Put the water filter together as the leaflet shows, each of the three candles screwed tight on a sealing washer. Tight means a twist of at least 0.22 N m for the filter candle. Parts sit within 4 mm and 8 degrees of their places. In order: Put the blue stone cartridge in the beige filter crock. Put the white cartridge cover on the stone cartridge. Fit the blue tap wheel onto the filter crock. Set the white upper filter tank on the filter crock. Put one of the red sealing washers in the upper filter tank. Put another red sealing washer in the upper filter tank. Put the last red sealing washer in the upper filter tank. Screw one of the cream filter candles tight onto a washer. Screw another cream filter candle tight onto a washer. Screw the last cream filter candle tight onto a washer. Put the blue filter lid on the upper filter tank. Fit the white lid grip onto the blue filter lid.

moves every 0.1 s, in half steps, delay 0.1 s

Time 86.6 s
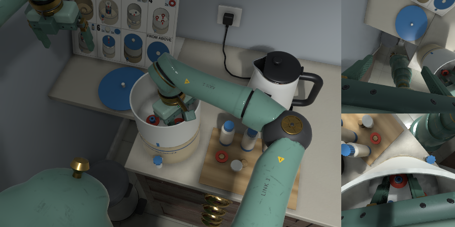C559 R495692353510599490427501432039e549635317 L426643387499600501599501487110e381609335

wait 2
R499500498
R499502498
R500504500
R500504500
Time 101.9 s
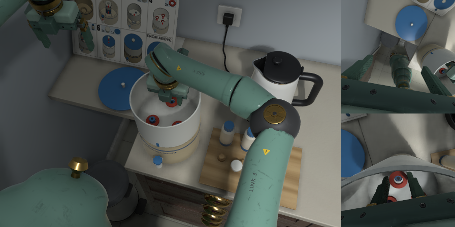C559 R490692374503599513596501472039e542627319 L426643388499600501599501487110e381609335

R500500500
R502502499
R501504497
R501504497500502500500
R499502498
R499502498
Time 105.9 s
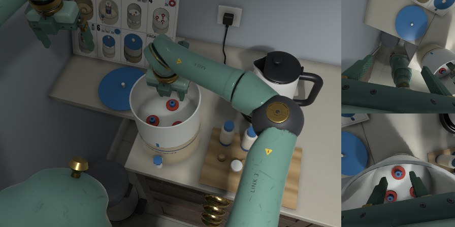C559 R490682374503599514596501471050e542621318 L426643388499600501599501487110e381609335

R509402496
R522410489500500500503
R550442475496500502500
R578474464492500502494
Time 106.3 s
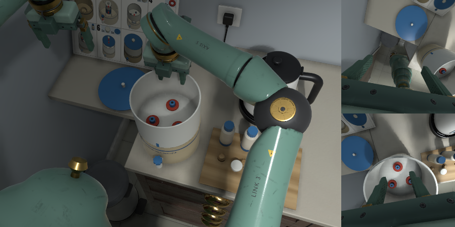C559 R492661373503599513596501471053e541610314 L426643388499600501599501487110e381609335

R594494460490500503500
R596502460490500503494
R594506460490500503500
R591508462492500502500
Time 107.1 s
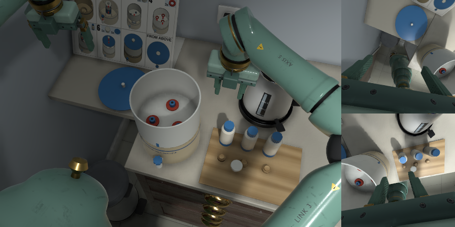C559 R529662357499600502596501471046e568611295 L426643387499600501599501487110e380609335

R506598499
R503598501
R502590499
R501578497
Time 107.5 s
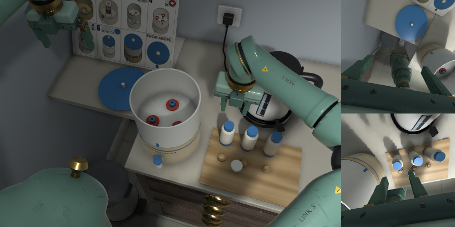C559 R532682356499600500596501471046e572621295 L426643388499600501599501487110e380609335

R499558498
R497538499
R497520499
R499506498
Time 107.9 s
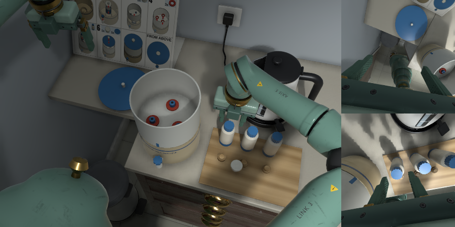C559 R533695356499600501596501471046e573627297 L426643388499600501599501487110e381609335

hold
hold
R498508501
R496516502
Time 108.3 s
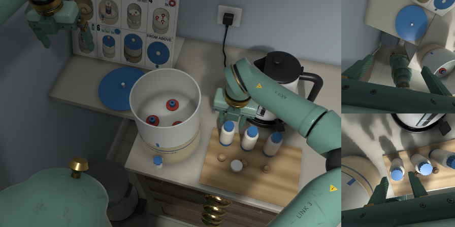C559 R532696356499600501596501471046e573628297 L426643387499600501599501487110e381609335

R496520500
R497520499
R497520499
R497518499
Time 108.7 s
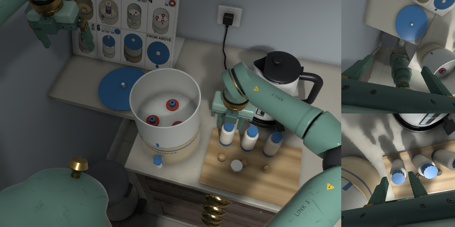C559 R532701356499600501596501471046e572630298 L426643387499600501599501487110e381609335

R500514500
R500508500
R500504500
hold
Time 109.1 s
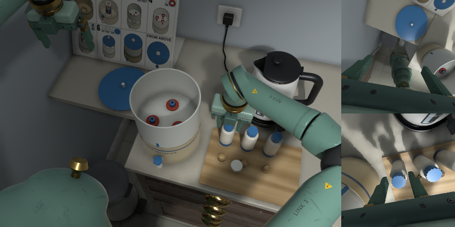C559 R532704356499600501596501471046e572632298 L426643387499600501599501487110e381609335

hold
hold
R499498498500500500460
R499498498500500500460
R500498500500500500465
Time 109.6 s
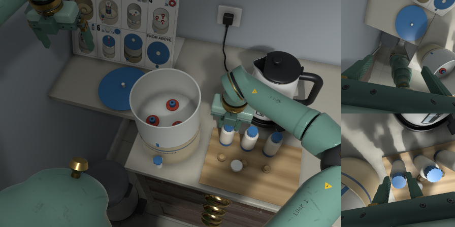C559 R531704356499600501596501471029e572632298 L426643387499600501599501487110e381609335

hold
hold
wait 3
R499492498
R501482497
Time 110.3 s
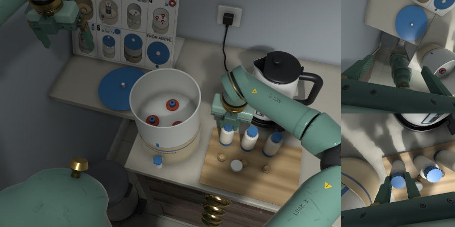C559 R532704356499600501596501471029e572632298 L426643387499600501599501487110e381609335

R501466497
R503452496500502500500
R501430497500508500500
R498412496500512500500
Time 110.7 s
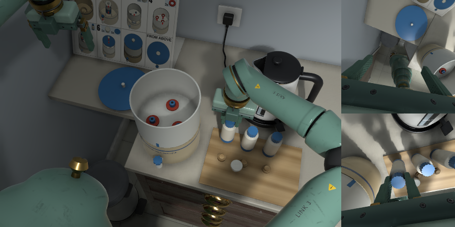C559 R532696356499600501595501470029e573629297 L426643388499600501599501487110e381609335

R497402499500514500500
R497400499500516500500
R498402501500516500500
R496404502499516498500
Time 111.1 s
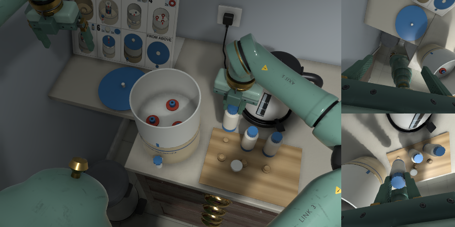C559 R532675356499600501591501460029e571619295 L426643388499600501599502487110e381609335

R493404504499516498500
R489402505500516500500
R485404505500518500500
R478408506500518500500
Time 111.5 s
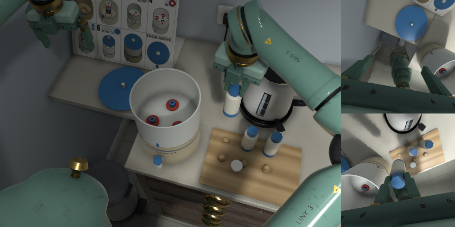C559 R530654357499600501586501449029e567609295 L426643388499600501599502487110e381609335

R468416511500516500500
R456426519500514500500
R437452526
R419478531502504499500
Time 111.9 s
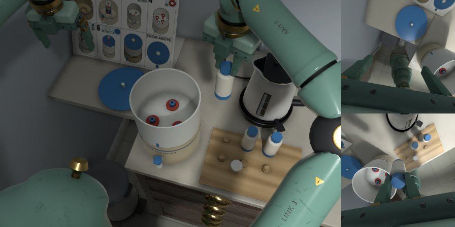C559 R522637361499600500579501439029e556599298 L426643387499600501599502487110e381609335

R412496534
R412498534
R414498533
R417504530
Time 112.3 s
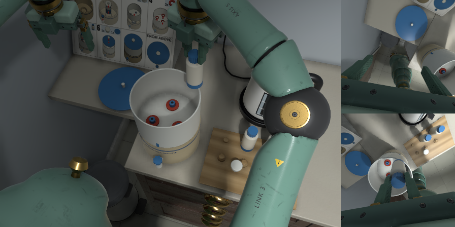C559 R504636368500600500579500438029e540597306 L426643388499600501599502487110e381609335

R431532523
R452564515
R479584508
R498592501e537554520
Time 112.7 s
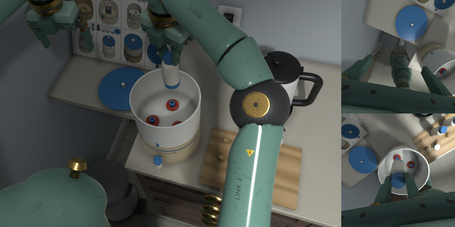C559 R490645373500600501579500438029e529601313 L426643388499600501599501487110e381609335

R502586499
R499572498
R497554499
R499536498
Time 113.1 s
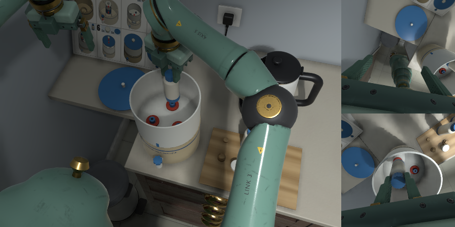C559 R490662373500600501579501438029e535611317 L426643388499600501599501487110e381609335

R501518497
hold
hold
hold
R496502500
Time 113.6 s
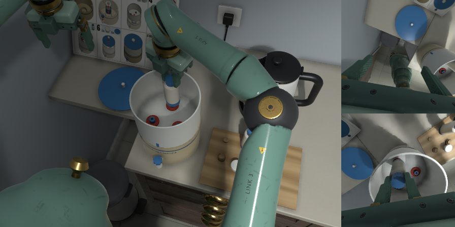C559 R490666373500600501579501438029e536614317 L426643388499600501599501487110e381609335

R494506501
R496508500
R497508499
R499506498
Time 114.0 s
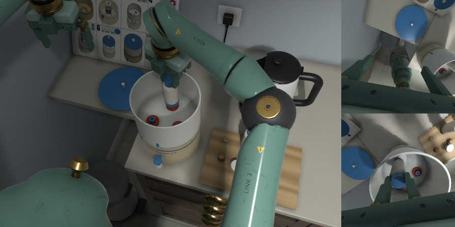C559 R489668373500600501579501439029e536615318 L426643388499600501599501487110e381609335

R499504498
hold
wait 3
R499500498
R499502498
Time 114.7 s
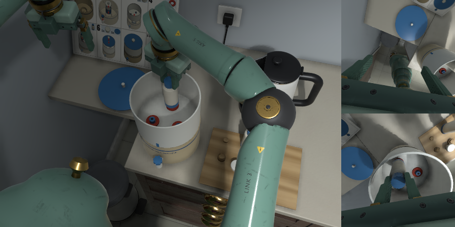C559 R489669373500600501579501438029e536616318 L426643388499600501599501487110e381609335

hold
R502502499
hold
R499500498
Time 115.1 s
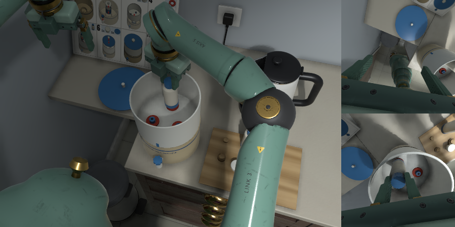C559 R489670373500600501579501438029e536616318 L426643388499600501599501487110e381609335

R497500499
R497502499
R499502498
hold
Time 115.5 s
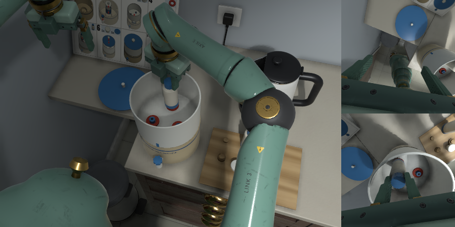C559 R489670373500600501579501438029e536616318 L426643387499600501599501487110e381609335

R499502498
R499504498
R499504498
R499502498
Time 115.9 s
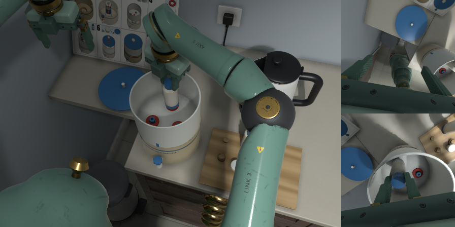C559 R489671373500600501579501438029e536617318 L426643387499600501599501487110e381609336

R499498498
hold
hold
hold
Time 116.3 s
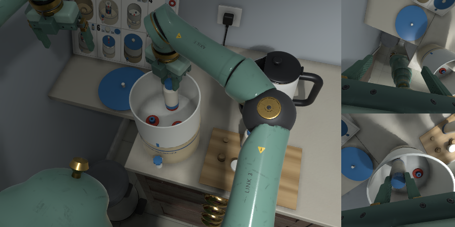C559 R489671373500600501579501439029e536617318 L426643388499600501599502487110e381609335

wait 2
R499498498500514500500
R498498496500550500500
R497500499498580501500
R497502499498592501500
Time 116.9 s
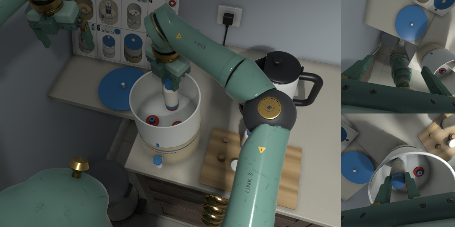C559 R489671373500600501568501426029e537617318 L426643388499600501599502487110e381609335

R496502497500592500500
R496502497500592500500
R497502499500594500500
R497500499500594500500
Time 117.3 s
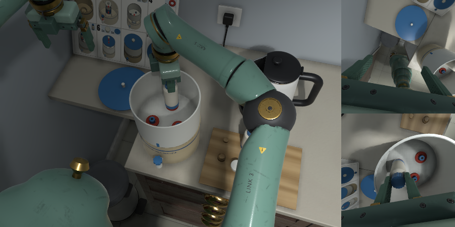C559 R489671373500600501506501400029e537618319 L427643387499600501599502487110e381609335

R497500499500594500500
R497500499500594500500
R497500499501592502500
R497500499501592502500
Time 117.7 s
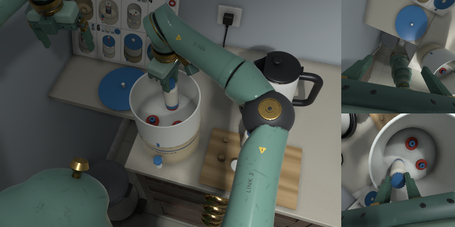C559 R489671373501600501440501420029e537620319 L426643387499600501599502487110e381609335

R498500501500594500500
R498500501500594500500
R498500501501592502500
R498500501501592502500
